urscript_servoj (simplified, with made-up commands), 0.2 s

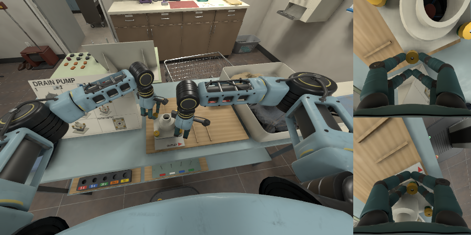R joints 85 37 -93 120 83 -87 -68, 374 -82 118, 1 0 -100, -88 47 -1, 0, tips 19 -10 128, 19 5 126, -19 19 130, -19 -19 131. L joints 78 22 -82 86 78 -93 35, 495 53 117, 0 0 -100, -88 47 0, 21, tips 19 18 130, 19 -18 131, -19 -6 126, -19 7 127. Torso joints 713. Base. Head -9 54. Camera 126 -13 583, 57 -9 -82, -15 -99 0
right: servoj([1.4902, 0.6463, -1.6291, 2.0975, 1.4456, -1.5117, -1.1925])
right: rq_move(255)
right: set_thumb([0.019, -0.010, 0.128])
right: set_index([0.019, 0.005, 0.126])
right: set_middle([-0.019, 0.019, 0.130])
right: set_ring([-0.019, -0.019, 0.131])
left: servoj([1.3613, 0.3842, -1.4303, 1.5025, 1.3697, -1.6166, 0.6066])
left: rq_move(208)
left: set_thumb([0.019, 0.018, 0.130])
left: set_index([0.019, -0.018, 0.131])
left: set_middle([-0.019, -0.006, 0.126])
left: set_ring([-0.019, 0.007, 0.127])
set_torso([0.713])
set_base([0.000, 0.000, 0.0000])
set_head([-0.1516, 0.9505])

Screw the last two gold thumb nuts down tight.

right: servoj([1.4872, 0.6438, -1.6223, 2.1030, 1.4553, -1.5181, -0.9762])
right: set_thumb([0.019, -0.009, 0.127])
right: set_index([0.019, 0.004, 0.126])
right: set_middle([-0.019, 0.004, 0.125])
right: set_ring([-0.019, -0.004, 0.125])
left: servoj([1.3709, 0.3747, -1.4379, 1.4810, 1.3792, -1.6108, 0.3882])
left: rq_move(242)
left: set_thumb([0.019, 0.008, 0.127])
left: set_index([0.019, -0.002, 0.125])
left: set_middle([-0.019, -0.003, 0.125])
left: set_ring([-0.019, 0.004, 0.126])
set_torso([0.712])
set_base([0.000, 0.000, 0.0002])
